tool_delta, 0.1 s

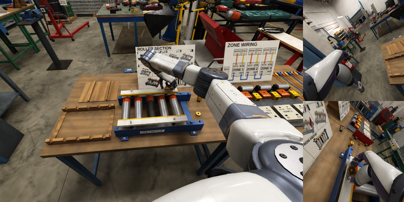R 95 517 608, 0 100 0, 100 0 -8, 39, tips 15 20 124, 24 74 125, 6 74 125, -10 40 66, -22 40 59. L -530 168 88, -19 91 38, 41 42 -81, 96, tips 15 12 123, 21 -106 124, 4 -106 125, -13 -107 122, -28 -104 102. Base. Camera 652, 0 72 69, 100 0 0

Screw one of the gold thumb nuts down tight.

R500500500500500493499t500500500i500500500m500500500r500500500l501500499 L500500500 B500500500
